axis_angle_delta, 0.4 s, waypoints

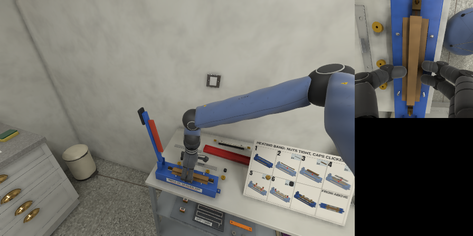R 667 30 73, 0 0 -100, -98 19 0, 28, tips 0 -26 159, 15 25 160, -15 25 160. Camera 146 11 766, 83 14 -54, 16 -99 0

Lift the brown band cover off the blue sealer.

position: 0.0 0.0 0.0; rotation: -0.62 -0.77 -0.14 0.1; gripper: 1.4; thumb: 0.0 0.7 0.0; index: 0.0 -0.8 0.0; middle: 0.0 -0.8 0.0
